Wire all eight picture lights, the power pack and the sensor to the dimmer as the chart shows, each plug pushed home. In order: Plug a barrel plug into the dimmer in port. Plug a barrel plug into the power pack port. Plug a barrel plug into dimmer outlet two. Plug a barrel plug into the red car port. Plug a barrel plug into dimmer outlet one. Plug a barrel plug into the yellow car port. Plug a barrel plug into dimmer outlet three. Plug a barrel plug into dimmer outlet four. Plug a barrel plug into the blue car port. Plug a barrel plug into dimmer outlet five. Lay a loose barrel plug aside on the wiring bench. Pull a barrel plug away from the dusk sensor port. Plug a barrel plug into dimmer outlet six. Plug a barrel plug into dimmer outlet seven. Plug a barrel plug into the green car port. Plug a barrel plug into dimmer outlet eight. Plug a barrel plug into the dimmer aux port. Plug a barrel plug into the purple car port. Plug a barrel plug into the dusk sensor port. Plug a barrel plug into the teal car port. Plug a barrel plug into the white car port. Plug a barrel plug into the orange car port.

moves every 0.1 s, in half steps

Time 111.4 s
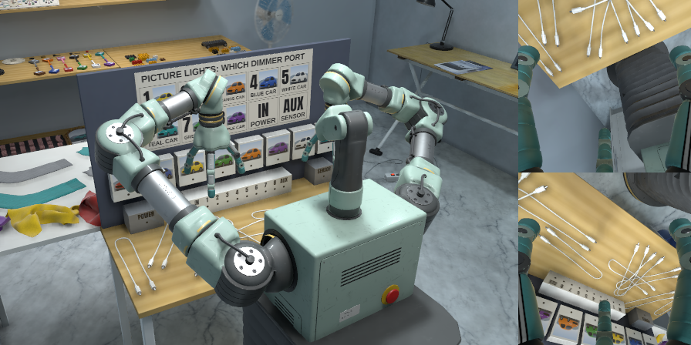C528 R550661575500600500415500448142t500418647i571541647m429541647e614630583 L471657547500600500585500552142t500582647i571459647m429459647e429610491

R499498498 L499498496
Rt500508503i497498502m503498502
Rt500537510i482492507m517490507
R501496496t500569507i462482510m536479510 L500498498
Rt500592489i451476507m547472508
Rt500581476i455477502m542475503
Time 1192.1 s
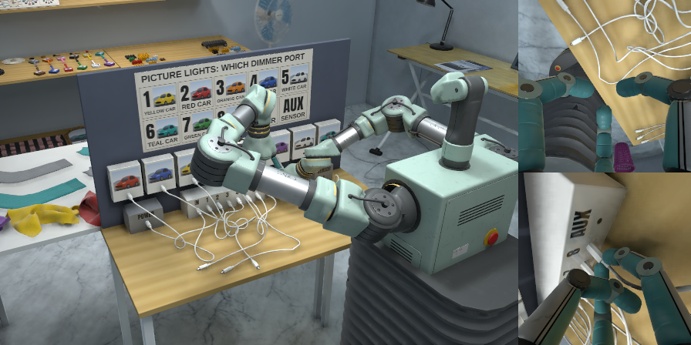C528 R517719636453577544524559423015t500529602i509501646m491501647e607644625 L499672564500600500448500585028t500523633i519489633m482489632e478620498

hold
R499496512
hold
hold
R500496508
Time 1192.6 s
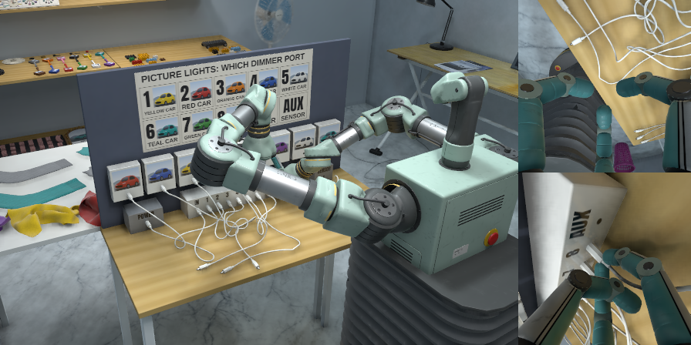C528 R517719636453577544524559423015t500528602i509501646m491501647e607644625 L499672564500600500447500585028t500523633i519489633m482489632e478620498

R503498505
R505500503
R506500501
R506498501
hold
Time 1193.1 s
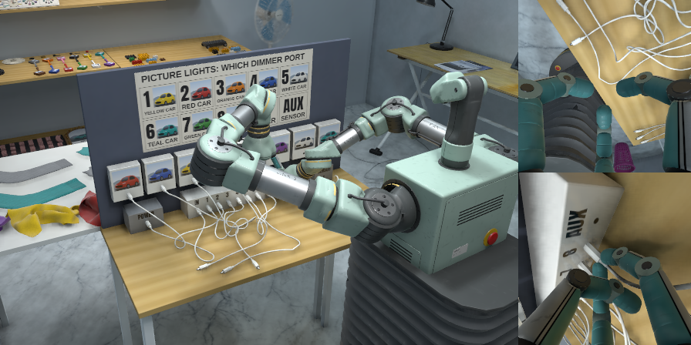C528 R517720635453577544524559423015t500529602i509498645m491499647e607644625 L499672564500600500448500585028t500523633i519489633m482489632e478620498

hold
hold
hold
Rt500500498i509505500m491505500
Rt500500499
hold
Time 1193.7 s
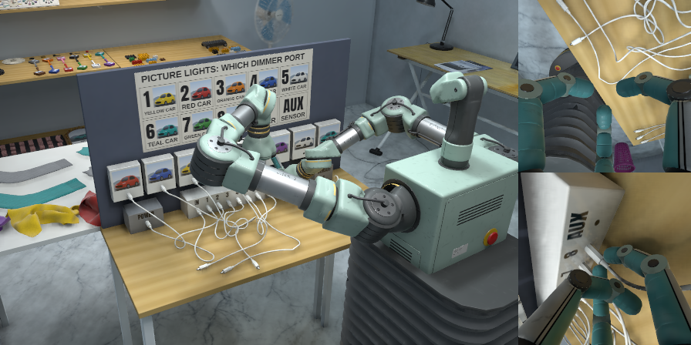C528 R517720636453576544524559423023t500528601i514501645m485502646e607644626 L499672564500600500448500585028t500523633i519489633m482489632e478620498

Ri510507500m492506499
Rt500500501i505506501m495507500
Ri502506501m498506500
Ri499504502m501504501
Rt500500501
Rm502501500
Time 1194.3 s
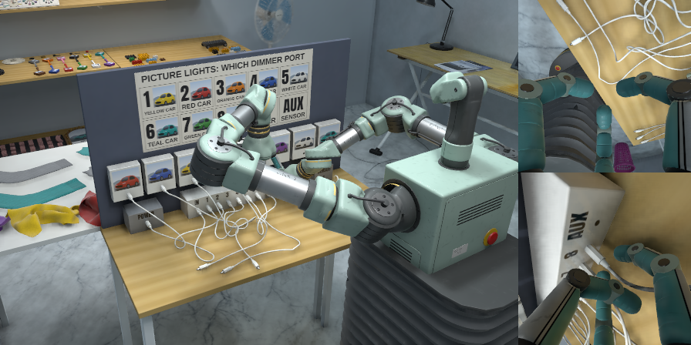C528 R517720636453576544524559423032t500529602i519510647m481510647e607644625 L499672564500600500448500585028t500523633i519489633m482489632e478620498

Ri499501500
hold
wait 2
R507486496
R512474493
R519458490
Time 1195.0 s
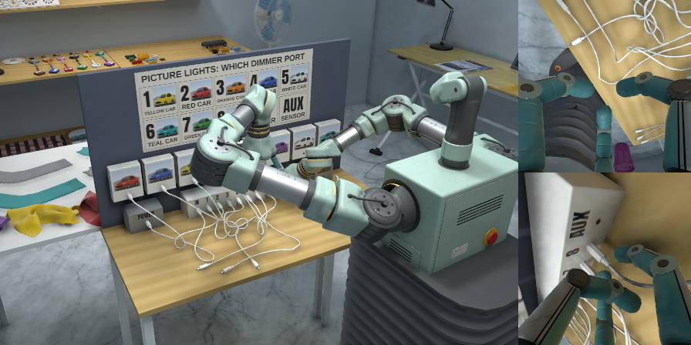C528 R518718636453576545524559423031t500529603i518510647m482510647e608642626 L499672564500600500448500585028t500523633i519489633m482489632e478620498

R527446490
R542430497e539444511
R560420508498498501500
R576420520493496504500
R584426528490494506500
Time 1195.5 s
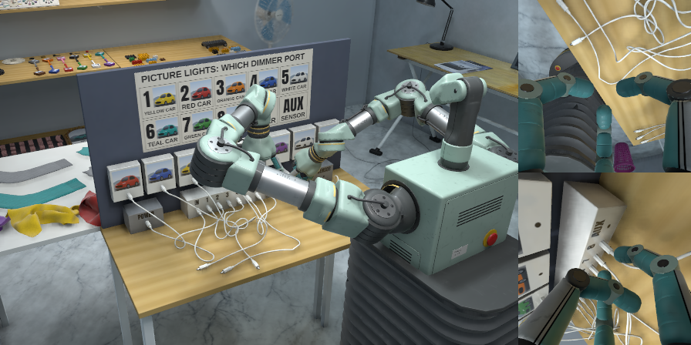C528 R528703636452576543524559422031t500529603i518510647m482510647e619631629 L499672564500600500448500585028t500523633i519489633m482489632e478620498

R590436535490492506500e616468533
R589442539490492508500
R591446542488492507500
R591448542488492507500e624490514
R593446540488490507500 L502498499
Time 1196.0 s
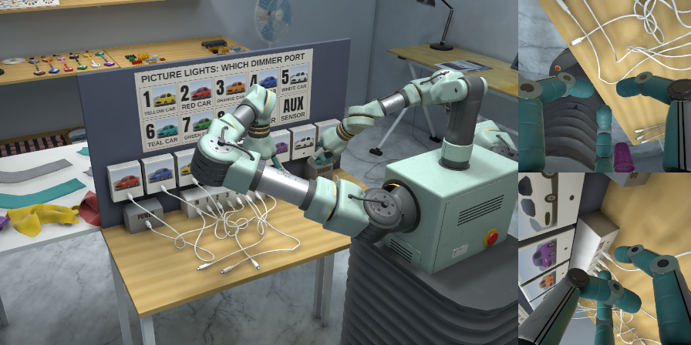C528 R548690645445577533525553419031t500529603i518510647m482510647e647625636 L499672564500600500448500585028t500523633i519489633m482489632e478620498

R593444540488490507500
R592440538488490509500
R588438537486490509500
R586438536486488509500e600502484
R586438536486488507500
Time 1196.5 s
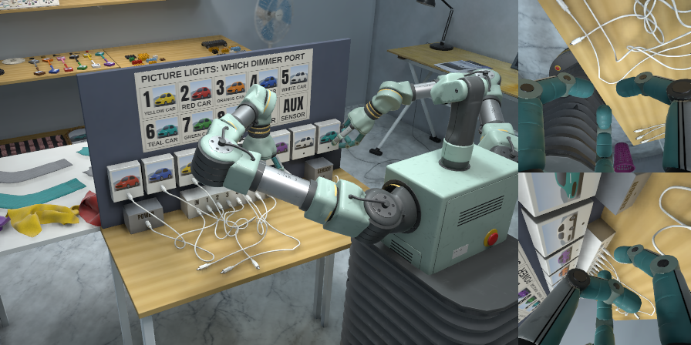C528 R567678653438576521529547416031t500529603i518510647m482510647e674625634 L500672564500600500447500585028t500523633i519489633m482489632e478620498

R586436534486486509500
R587436532484486509500
R575444530486488509500
R560454524488490506500
R536472512493492503500
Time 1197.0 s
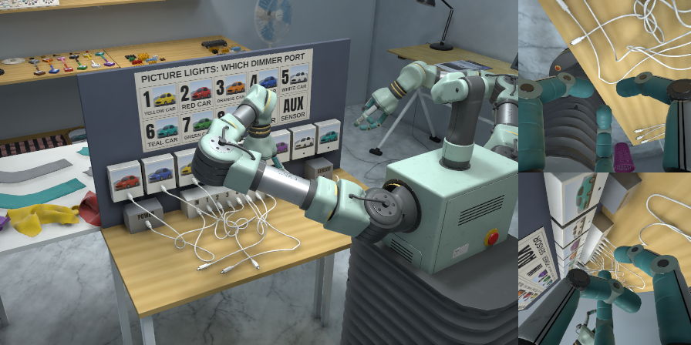C528 R585665661432573507533539414031t500528603i518510647m482510647e690628630 L500672564500600500447500585028t500523633i519489633m482489632e478620498

hold
hold
R500498498500500500500
R500498498
L504498499500498500500
